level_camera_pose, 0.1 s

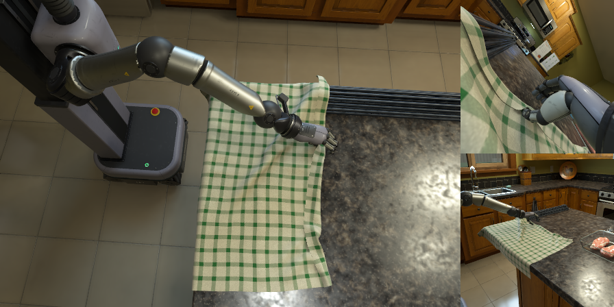R 254 830 313, 45 88 -14, 84 -47 -26, 32, tips 13 17 104, 18 62 105, 3 62 105, -11 63 103. Camera 1767, 0 95 33, 100 0 0
R564707328545588486584453474032t500500500i500500500m500500500r500500500

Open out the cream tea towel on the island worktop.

R564708328545588486584453474032m500500499
